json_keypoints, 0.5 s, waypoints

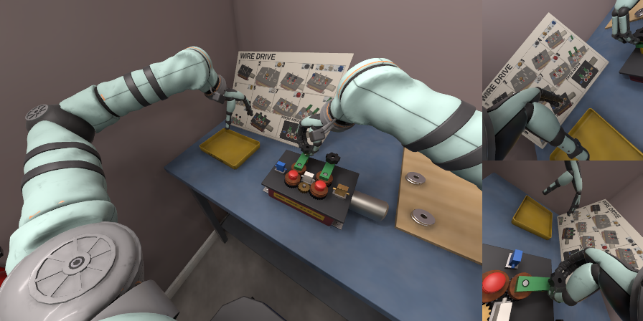R 538 118 115, 0 -1 -100, 65 76 -1, 23, tips 13 20 104, 21 55 105, 5 56 105. L 554 343 142, 0 0 -100, -97 22 0, 81, tips 13 10 103, 20 -89 104, 5 -90 105. Base. Camera 192 51 413, 54 47 -70, 55 -83 -13
{"right": {"points": [538.9, 118.9, 235.1, 524.7, 101.3, 115.4, 552.3, 133.8, 114.9], "thumb": [13.1, 20.4, 103.8], "index": [20.6, 55.4, 104.8], "middle": [4.9, 55.9, 104.8]}, "left": {"points": [554.1, 343.6, 262.3, 504.8, 354.5, 142.4, 602.9, 331.9, 142.3], "thumb": [12.7, 10.4, 103.3], "index": [19.8, -89.0, 104.3], "middle": [5.4, -89.5, 105.2]}, "base": [0.0, 0.0, 0.000]}

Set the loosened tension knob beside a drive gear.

{"right": {"points": [539.8, 118.1, 242.6, 538.3, 104.6, 122.6, 541.4, 131.9, 122.6], "thumb": [14.6, 38.7, 98.5], "index": [18.7, 45.4, 101.9], "middle": [4.5, 45.7, 101.2]}, "left": {"points": [553.9, 344.5, 262.1, 504.7, 355.3, 142.2, 602.7, 332.7, 142.1], "index": [19.8, -89.1, 104.2], "middle": [5.4, -89.6, 105.2]}, "base": [-0.1, -0.1, 0.000]}
